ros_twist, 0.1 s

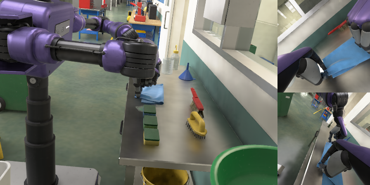R 568 129 884, 1 4 -100, 23 97 5, 0, tips 27 70 213, 29 99 215, 12 76 121, -18 71 108, -37 70 98. L 643 382 885, 5 -1 -100, -99 10 -5, 0, tips 28 -70 213, 29 -99 216, 11 -76 121, -17 -71 108, -37 -70 98. Camera 522 -1350 1462, 3 93 -36, 100 0 9

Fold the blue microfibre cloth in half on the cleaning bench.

right_twist: {linear: {x: 0.001, y: 0.014, z: -0.008}, angular: {x: 0.00, y: 0.00, z: 0.00}}
right_gripper: {position: 0.000}
right_thumb: {thumb_x: 0.001, thumb_y: 0.017, thumb_z: -0.003}
right_index: {index_x: 0.002, index_y: -0.015, index_z: -0.001}
right_middle: {middle_x: 0.001, middle_y: 0.000, middle_z: -0.016}
right_ring: {ring_x: -0.002, ring_y: 0.001, ring_z: -0.015}
right_little: {little_x: 0.002, little_y: 0.004, little_z: -0.014}
left_twist: {linear: {x: 0.015, y: -0.002, z: -0.006}, angular: {x: 0.00, y: 0.00, z: 0.00}}
left_gripper: {position: 0.000}
left_thumb: {thumb_x: -0.003, thumb_y: -0.021, thumb_z: -0.003}
left_index: {index_x: 0.000, index_y: 0.000, index_z: 0.000}
left_middle: {middle_x: 0.001, middle_y: 0.000, middle_z: -0.017}
left_ring: {ring_x: 0.001, ring_y: -0.001, ring_z: -0.016}
left_little: {little_x: 0.001, little_y: -0.004, little_z: -0.014}
